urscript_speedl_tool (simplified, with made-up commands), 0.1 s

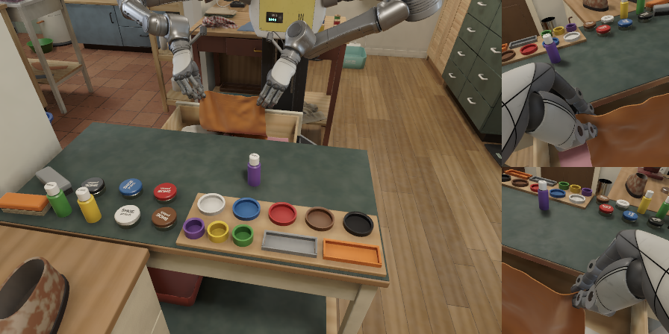R -167 488 992, 41 91 -7, -17 1 -98, 0, tips 17 42 136, 25 54 136, 6 52 136, -11 52 131. L 40 496 955, -40 91 7, 18 0 98, 0, tips 18 -45 134, 25 -59 136, 7 -57 135, -11 -52 131. Base. Camera 1376, 0 63 78, 100 0 0

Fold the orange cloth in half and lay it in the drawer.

right: speedl(in_tool([-0.014, 0.048, 0.042, -0.04, -0.02, 0.02]), a=5)
right: rq_move(255)
right: set_thumb([0.000, 0.000, 0.000])
right: set_index([0.000, 0.000, 0.000])
right: set_middle([0.000, 0.000, 0.000])
right: set_ring([0.000, 0.000, 0.000])
left: speedl(in_tool([-0.020, -0.045, 0.037, 0.00, 0.00, 0.00]), a=5)
left: rq_move(255)
left: set_thumb([0.000, 0.000, 0.000])
left: set_index([0.000, 0.000, 0.000])
left: set_middle([0.000, 0.000, 0.000])
left: set_ring([0.000, 0.000, 0.000])
set_base([0.000, 0.000, 0.00])
